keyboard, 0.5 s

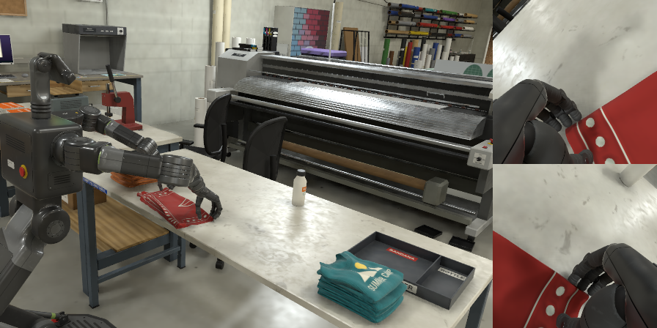R -119 757 1619, -6 100 -4, 84 7 54, 38, tips 15 21 124, 21 73 125, 4 73 125, -12 74 122, -28 76 109. L -328 757 1896, -5 100 -5, -74 -7 -67, 38, tips 15 -21 124, 21 -73 125, 4 -74 125, -13 -74 121, -27 -76 109. Base. Camera 778, 2 31 95, 100 -6 0

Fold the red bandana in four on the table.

R> a1 f6 L> f5
